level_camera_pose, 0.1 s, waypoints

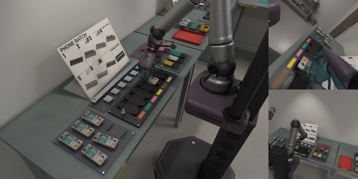R 79 668 845, 2 100 3, -51 4 -86, 37, tips 15 21 125, 24 73 125, 6 73 125, -10 43 56, -22 42 51. Camera 737, 0 67 75, 100 0 0
R520667461502600503449504414037t500500500i500500500m500500500r500500500l500500500

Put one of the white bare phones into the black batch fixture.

R524667469500600500448500415022t501515497i499493499m500492497r501499501l501499502
